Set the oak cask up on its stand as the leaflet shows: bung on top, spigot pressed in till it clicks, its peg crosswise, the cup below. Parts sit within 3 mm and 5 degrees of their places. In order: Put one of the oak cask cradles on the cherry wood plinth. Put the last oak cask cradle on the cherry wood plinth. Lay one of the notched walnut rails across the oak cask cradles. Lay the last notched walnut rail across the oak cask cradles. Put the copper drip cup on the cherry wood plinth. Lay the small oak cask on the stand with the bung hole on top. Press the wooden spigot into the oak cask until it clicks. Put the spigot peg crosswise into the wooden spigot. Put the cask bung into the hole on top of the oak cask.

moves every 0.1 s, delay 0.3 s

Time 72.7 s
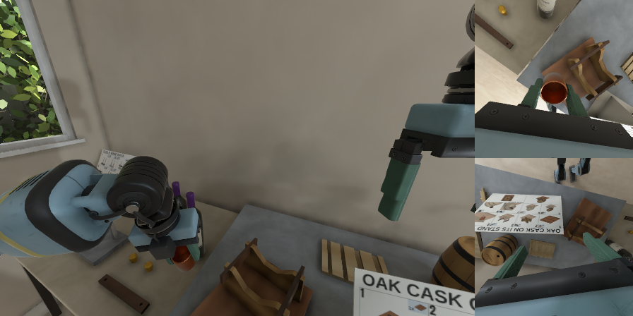C520 R557531294500600500400500499110e611490240 L469584321511597523599488504045e388548288

L527543487494512505500
L527544487493512505500
L526542487494511504500
L523542488494510504500
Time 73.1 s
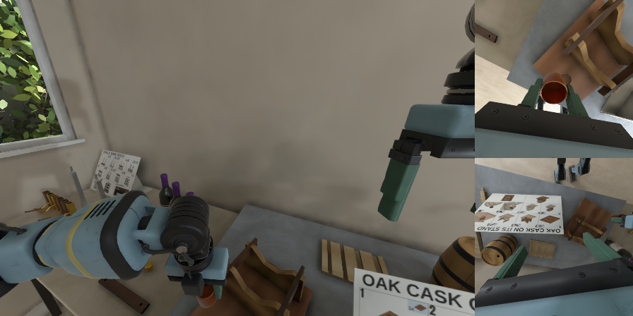C520 R557531294500600500400500499110e611490240 L482603314505599512599496487045e400554294

L513534493497506502500
L505524498
L500511500
hold
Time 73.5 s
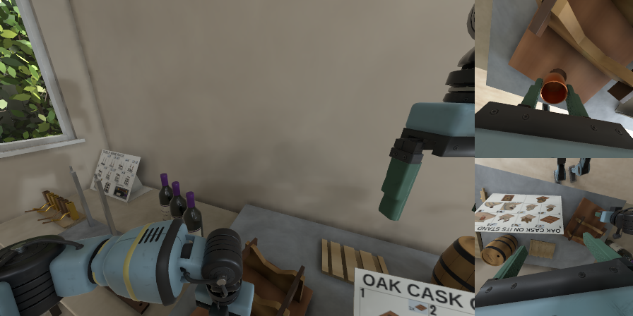C520 R557531293500600500400500499110e611490240 L492621309500600502596501472045e413564298

L500500500500500500500
hold
hold
L502502499
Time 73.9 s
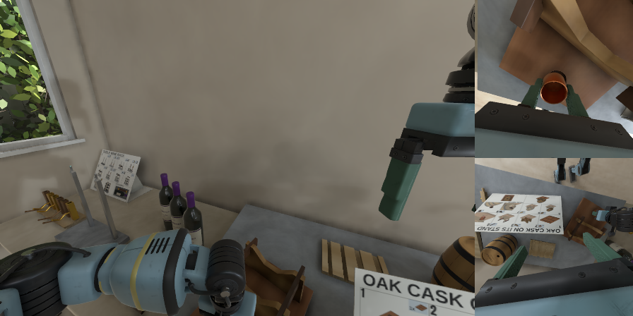C520 R557531293500600500400500499110e611490240 L492626309500600503596501471045e414568297

L504505499499500500500
L503507499
L501508500
L500508500
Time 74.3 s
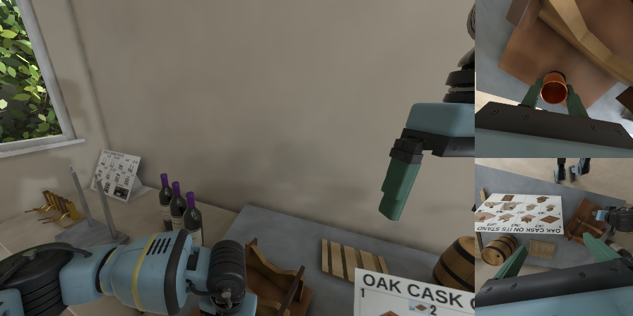C520 R557531293500600500400500499110e611490240 L493627308500600502596501471045e415568298

L500507500
hold
L500501500
hold
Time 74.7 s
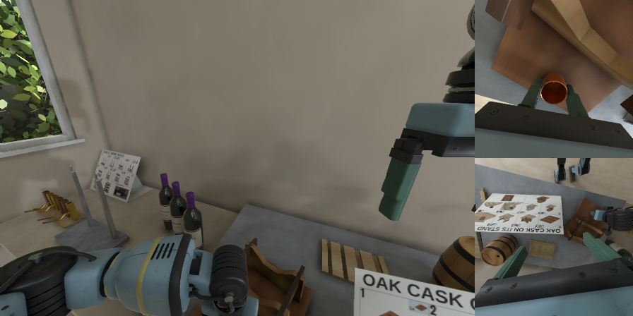C520 R557531293500600500400500499110e611490240 L494630308500600502596501471045e416570297

hold
L500501500500500500519
hold
hold
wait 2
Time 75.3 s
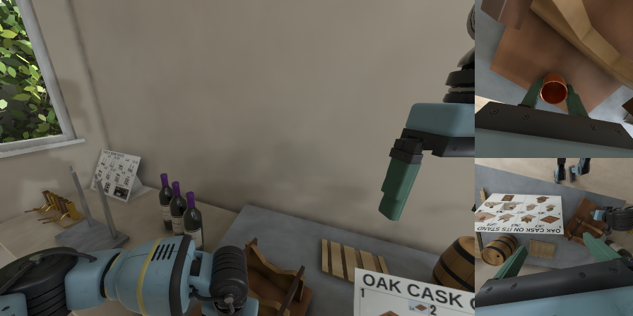C520 R557531293500600500400500499110e611490240 L494630308500600501596501471051e416570297

hold
L500494500
L499486500501500500500
L496470502502500499500
L492457504504500498500
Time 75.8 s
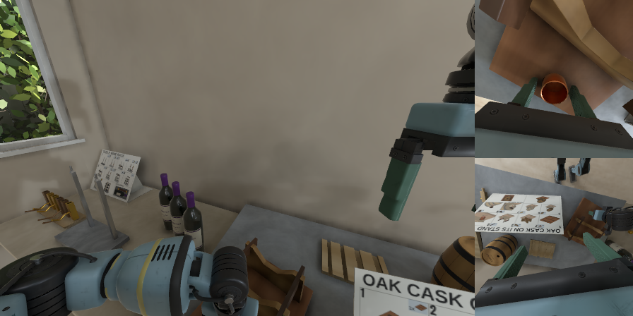C520 R557531293500600500400500499110e611490240 L494631308500600501596501471064e416570297

L484451509508500496500e476471498
L477452513512500494500e466472493
L473453515514500493500e461476488
L472454516514500493500e462479485
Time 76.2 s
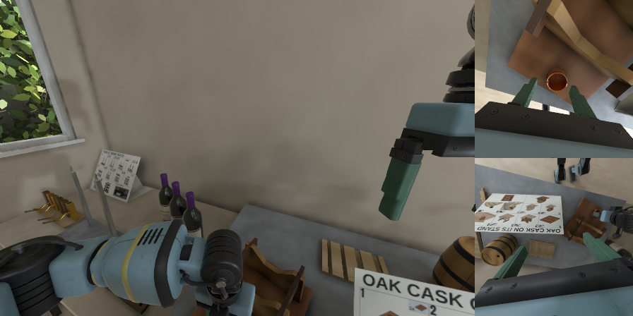C520 R557531293500600500400500499110e611490240 L491616310502600506596500471064e413564298

L472455517514500493500e462481482
L473454517515500492500e462483479
L473453517515501492500
L472452517515500493500
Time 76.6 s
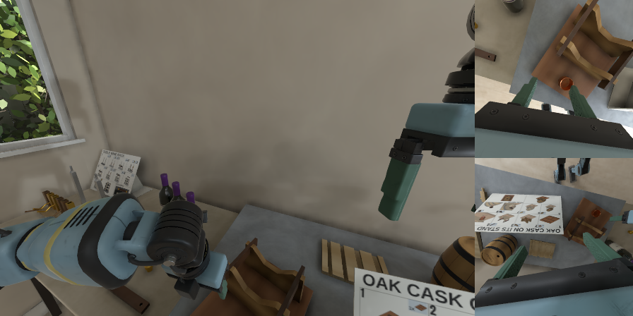C520 R557531294500600500400500499110e612490240 L479596317512596527596496471064e397553293

L471453516515500493500
L472452516515500493500
L473454516514500493500
L473454516514500493500e477493474
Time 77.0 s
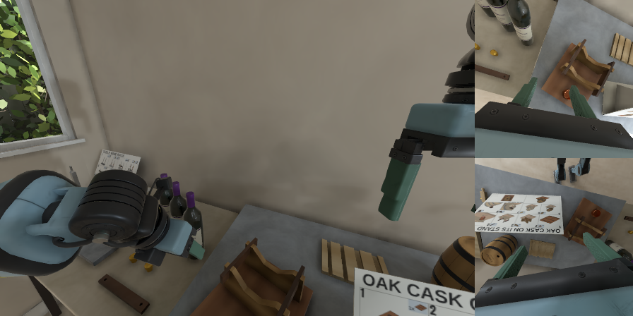C520 R557531294500600500400500499110e612490240 L467575324523585547595492469064e382547283

L479464513511500494500e481494478
L486477508507500496500
L493488504504500498500
hold
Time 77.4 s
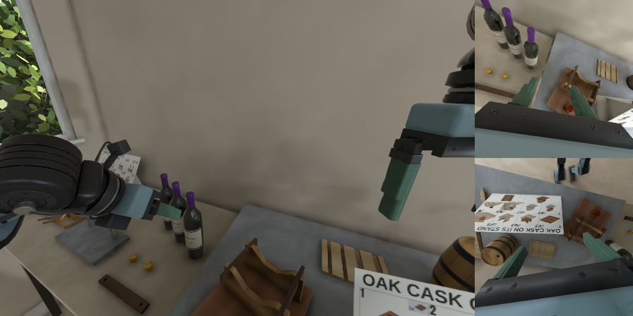C520 R557531294500600500400500499110e612490240 L455555331531571564594489467064e370544272

hold
hold
hold
hold
B499496498
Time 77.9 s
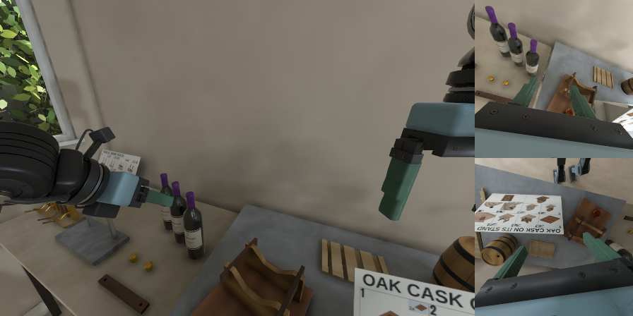C520 R557531293500600500400500499110e611490240 L452551332533567567593488466064e367543268

B496490493
L502500500 B493483487
B491476483
B489471479
B487468477
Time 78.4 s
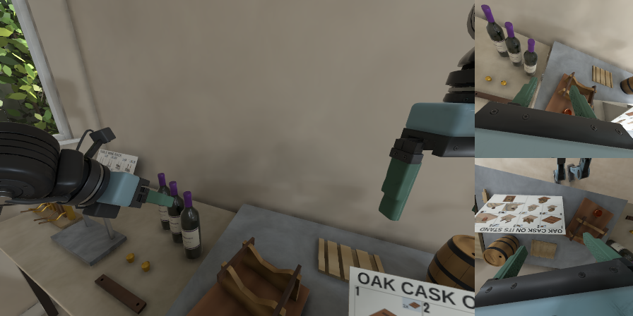C520 R557530293500600500400500499110e611490241 L452551332533567567593488466064e367543267

B486467476
B487467476
B488469477
B489472480
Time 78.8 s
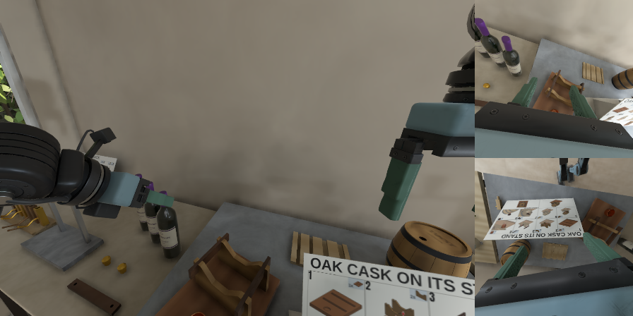C520 R557531293500600500400500499110e611490240 L452551332533567567593488466064e367543268

B491477483
B493483487
B496491493
B499496497
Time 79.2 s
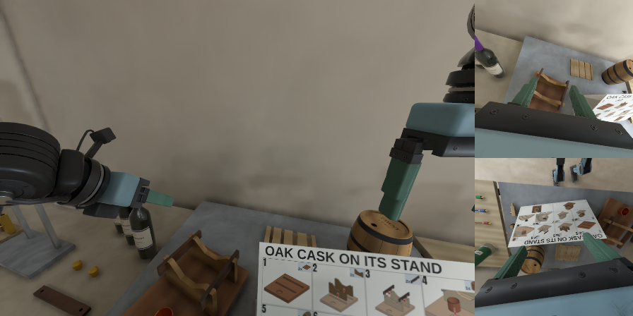C520 R557531293499600500400499499110e609490241 L452551332532567567593488466064e365543268

B499495496
B498489492
B496481488
B495475483
